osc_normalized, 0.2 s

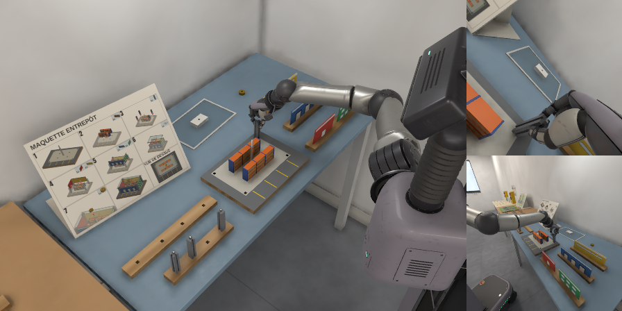R 427 -575 824, 1 -1 -100, 84 -54 1, 6, tips 14 27 104, 13 52 105, 6 38 53, -9 36 46. Base. Camera 310 604 1809, 12 -71 -69, -99 -16 -1

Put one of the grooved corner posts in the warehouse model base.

[0.000, 0.000, 0.016, 0.000, 0.000, 0.000, 0.79, 0.000, -0.024, 0.003, -0.001, 0.023, 0.003, 0.000, 0.000, 0.000, 0.000, 0.000, 0.000, 0.000, 0.000, 0.000]
